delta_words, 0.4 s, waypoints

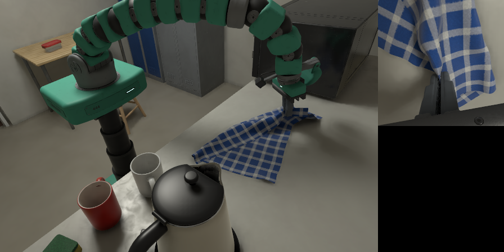R 282 481 666, 13 99 1, -24 2 97, 3. Camera 1438, -6 61 79, 100 10 0

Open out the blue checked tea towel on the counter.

R right 33 down 10 near 43 tipaway 2 cw 6 tipright 11 close 2
